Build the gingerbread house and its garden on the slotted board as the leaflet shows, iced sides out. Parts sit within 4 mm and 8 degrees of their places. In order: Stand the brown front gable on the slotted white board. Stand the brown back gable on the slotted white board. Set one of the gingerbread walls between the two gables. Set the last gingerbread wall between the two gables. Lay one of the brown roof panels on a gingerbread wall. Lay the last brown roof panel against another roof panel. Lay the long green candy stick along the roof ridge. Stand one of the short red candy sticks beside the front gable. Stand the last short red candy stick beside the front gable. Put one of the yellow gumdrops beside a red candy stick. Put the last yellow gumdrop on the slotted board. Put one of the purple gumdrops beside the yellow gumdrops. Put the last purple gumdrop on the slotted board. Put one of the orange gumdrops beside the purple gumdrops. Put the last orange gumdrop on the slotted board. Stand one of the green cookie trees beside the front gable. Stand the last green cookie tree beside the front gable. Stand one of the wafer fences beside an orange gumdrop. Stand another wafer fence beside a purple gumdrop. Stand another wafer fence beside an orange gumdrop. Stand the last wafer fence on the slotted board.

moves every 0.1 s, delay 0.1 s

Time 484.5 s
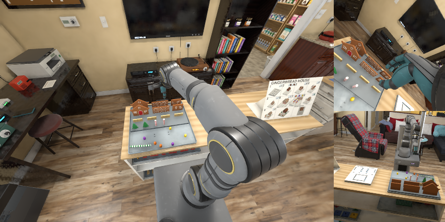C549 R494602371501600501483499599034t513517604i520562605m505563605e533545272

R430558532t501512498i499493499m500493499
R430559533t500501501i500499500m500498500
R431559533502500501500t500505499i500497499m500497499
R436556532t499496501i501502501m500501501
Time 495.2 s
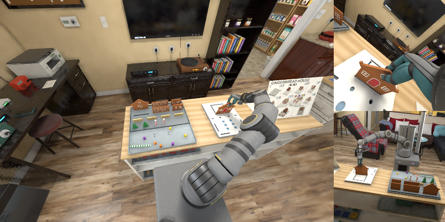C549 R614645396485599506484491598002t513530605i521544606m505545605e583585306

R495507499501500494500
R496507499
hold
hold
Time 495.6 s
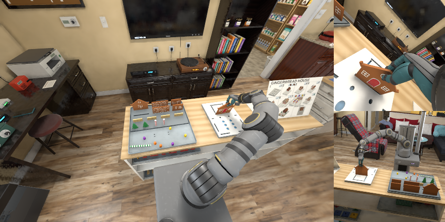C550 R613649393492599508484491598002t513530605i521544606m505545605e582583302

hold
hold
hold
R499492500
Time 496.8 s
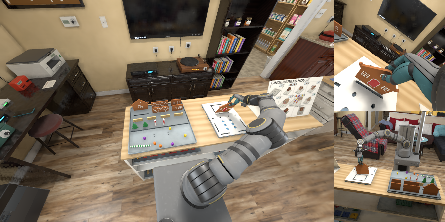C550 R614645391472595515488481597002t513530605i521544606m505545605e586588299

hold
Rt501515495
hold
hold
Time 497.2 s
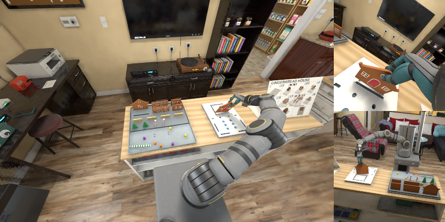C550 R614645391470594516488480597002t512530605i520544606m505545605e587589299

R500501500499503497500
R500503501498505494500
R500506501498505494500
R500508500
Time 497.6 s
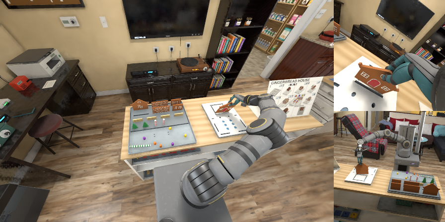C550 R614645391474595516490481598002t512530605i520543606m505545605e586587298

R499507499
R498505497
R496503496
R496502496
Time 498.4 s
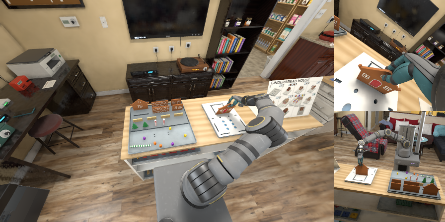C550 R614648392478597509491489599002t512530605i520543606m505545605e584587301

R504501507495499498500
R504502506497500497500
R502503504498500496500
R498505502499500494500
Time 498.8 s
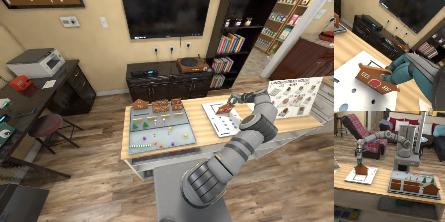C550 R615648394480598505490493599002t512530605i520543606m505545605e583589305

R495506500500500493500
R494507499501500493500
R495507499501500494500
R496507499
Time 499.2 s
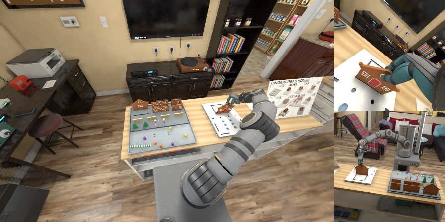C549 R613646396487599505489494599002t513530605i520543606m505545605e582583306

hold
hold
hold
hold
R500500500
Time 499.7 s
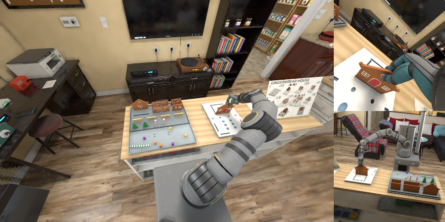C550 R613649393489599506489493599002t512530605i520543606m505545605e581583303

R500495500501500501500
R503491497503501504500
R506489495506502508500
R507490493508502510500
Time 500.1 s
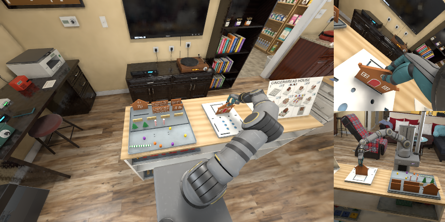C549 R612646392487599507489492599002t512530605i520543606m505545605e582581301

R506492494507501509500
R504495496505501506500
hold
hold
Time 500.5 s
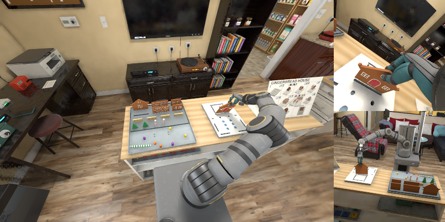C550 R614645391479597514493484598002t512530605i520543606m505545605e584584299

R500500500501500501500
hold
hold
R500500500499501501500
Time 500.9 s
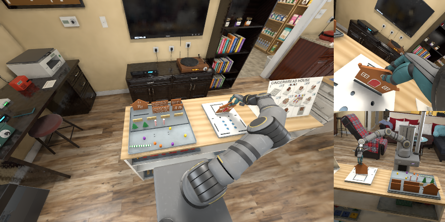C550 R615645391478596515493483598002t512530605i520543606m505545605e585584298

R500502500499503501500
R499505501499503501500
R499507500
R498507499
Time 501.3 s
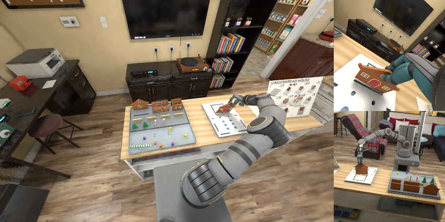C550 R615646391477596515495484599002t512530605i520543606m505545605e585584298

R497505497
R496503496
R497502497499500500500
R497502502495499500500t503516494i498493497
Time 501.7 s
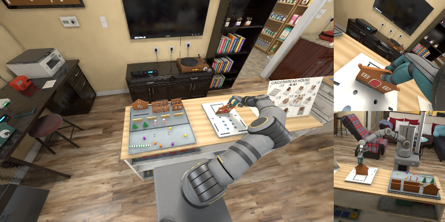C550 R614648390477596515496484599002t512530605i520543606m505545605e585584297

R499502508491499499500
R501501511491499498500
R503501510493499497500
R504500507495500497500
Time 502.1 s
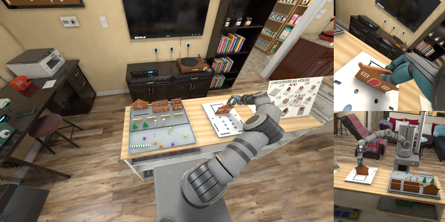C550 R614648392478597507495492599002t512530604i521544606m505546605e584586301

R504500505496500497500
R501500504498500496500
R497502502500500494500
R493502500501500493500
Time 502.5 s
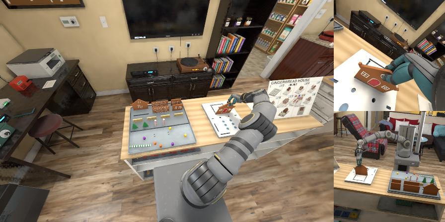C549 R614647393481598503493496600002t512530604i521544606m505546605e582586304

R492502499501500493500
R493502499501500495500
R494502499
hold
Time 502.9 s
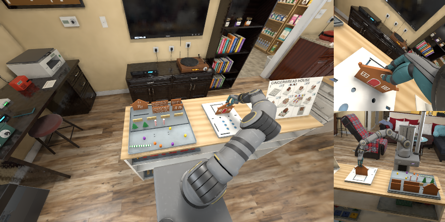C550 R613650393488599505494495600002t512530604i521544606m505546605e581583303

R498501500500500499500
R499500500
hold
hold
R499501500
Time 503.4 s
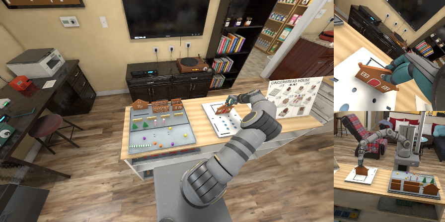C550 R612650393489599505494495600002t512530604i521544606m505546605e581583303

R499503499501500499500
R499504499502500499500
R499504499t502511496i498494498m500495497
Rt501504499i499498499m500498499
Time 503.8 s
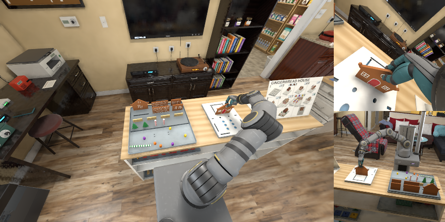C549 R611649392490599506493494600002t512530604i521544606m505546605e581581301

R500500500t500499500i500501500m500501500
R500499500t500499500
R500497500t500498500i500502500m500502500
R500487500t500498500i500502500m500503500
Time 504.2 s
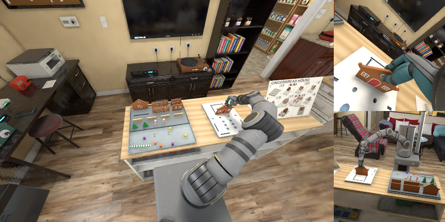C550 R612651393490599506494493600006t512528605i521546606m505547606e581582302

R499477500t500495500i500507500m500506500
R499470500t501494500i500512500m500508500
R499470500t501496500i499509500
R499478500
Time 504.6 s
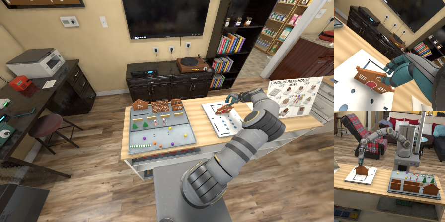C550 R612645393490599506494493600019t512523605i521554606m505554605e580580301

hold
Ri500500499
Ri500499499
hold
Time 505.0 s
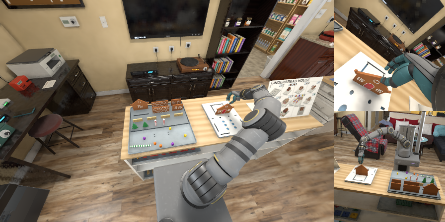C550 R612641393490599506494493600022t513522605i520556605m505556606e579578301

hold
R489499501t500498500i500503500m500503500
R476500502t500496500i500504500m500504500
R456500503t500497500
R439501504500499499500
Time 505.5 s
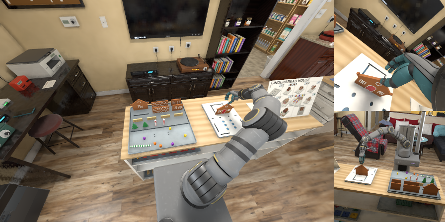C550 R608641393490599506494493600027t513520605i520559605m505559606e578576300

R425500506
R416500507500499498500
R411500507
R409500507500498498500
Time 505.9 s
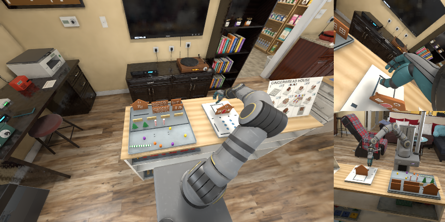C550 R581641395492599507493493599029t513519605i520560605m505560606e566565299

R408500506499498498500
R408500507499497498500
R408500506
R409500506500498498500
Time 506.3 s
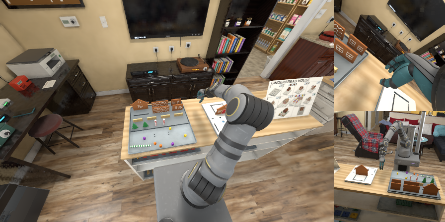C550 R556641397494600506491494599029t513519605i520560605m505560606e557560300

R409500506500498498500
R409501506500498498500
R408500506500497498500
R407500506
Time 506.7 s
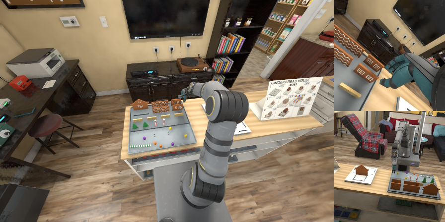C549 R527640397496600505487494599029t513519605i520560605m505560606e542557300

R407500506500498498500
R407500506500498498500
R407500507500498498500
R407499507500498498500
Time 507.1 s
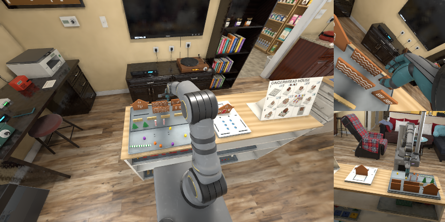C549 R498640399497600504485495599029t513519605i520560605m505560606e524559303

R407500507
R409500507501498499500
R414501505
R423500504
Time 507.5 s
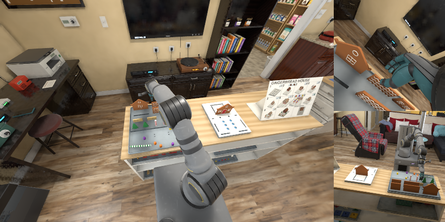C549 R468640402499600504485496599029t513519605i520560605m505560606e506568306

R438500503
R455500502
R473500501
R487500501500500500500
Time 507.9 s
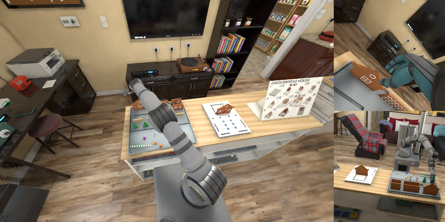C549 R448640403500600505484495599029t513519605i520560605m505560606e495581309

hold
hold
hold
hold
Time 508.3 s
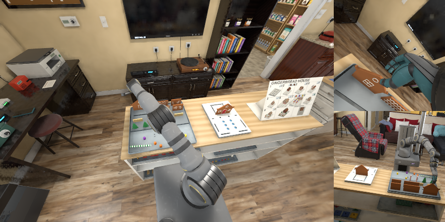C549 R447640403500600504485496599029t513519605i520560605m505560606e495583310

R501510500
R501520499500499501500t500504500i500498500m500497500
R501528499t500506500i500496500m500494500
R501527499t500506500i500496500
R502520499t500505500i500496500m500494500
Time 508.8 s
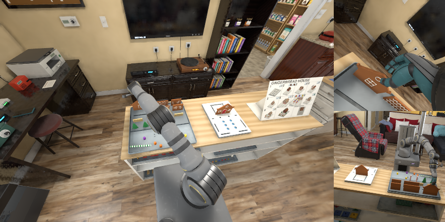C549 R447645403499600504484496599024t513522605i520558605m505557606e494584310

Rt500505500i500496500m500494500
Rt500505500i500496500m500494500
Rt500505500i500496500m500494500
Rt500505499i500495500m500494499
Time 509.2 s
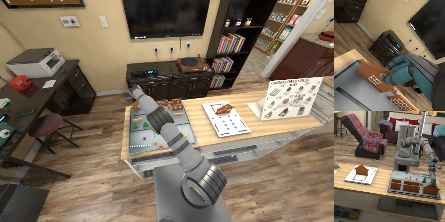C549 R447650403499600504484495599011t513528605i520553605m505550606e494585310

Rt500505499i500495500m500494499
R501497500t500501500i500495500m500499499
R500494501i500495500
R500489501i500495500
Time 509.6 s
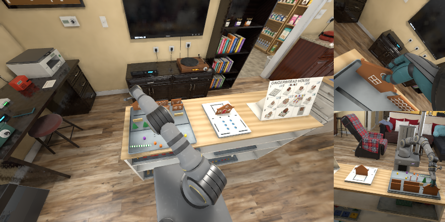C549 R447650403499600504484495599005t513530605i520548605m505547606e494585310

R501485501t500506498i500499499m500497499
R501482500t501511496i499497498m500495498
R501481500t501516494i498495497m500493497
R500485500
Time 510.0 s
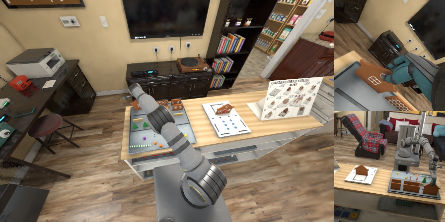C549 R447647403499600505484495599004t513530605i520546605m505546605e494584310

Ri498493497
R501495500
hold
hold
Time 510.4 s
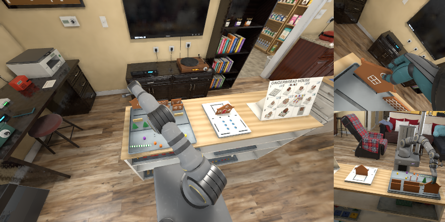C549 R447643403499600505484495599002t513531604i519546605m506546605e494583310

hold
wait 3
R502499499i499494498m499492496
hold
hold
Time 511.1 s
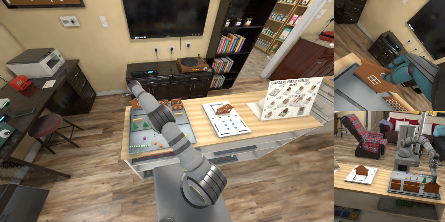C549 R447643403499600504484495599002t513531604i519546605m506546605e495582309

hold
hold
R507491496
R515482493500501500500
R527469491500506501500
